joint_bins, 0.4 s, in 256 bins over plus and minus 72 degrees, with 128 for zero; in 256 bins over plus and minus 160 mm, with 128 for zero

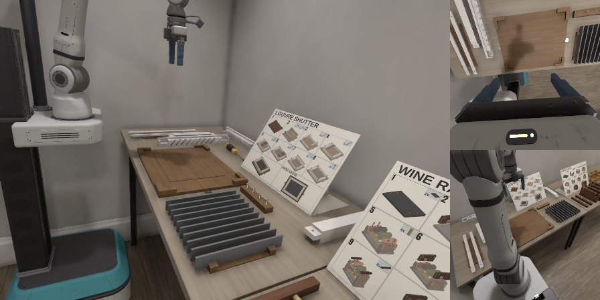R joints 31 5 101 0 74 -31, 436 -227 425, 0 0 -100, 0 -100 0, 110. Torso joints 569. Base. Camera 158 -1272 445, 43 85 -32, 90 -42 9

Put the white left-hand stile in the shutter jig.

128 128 128 128 128 128 255 128 189 128 128
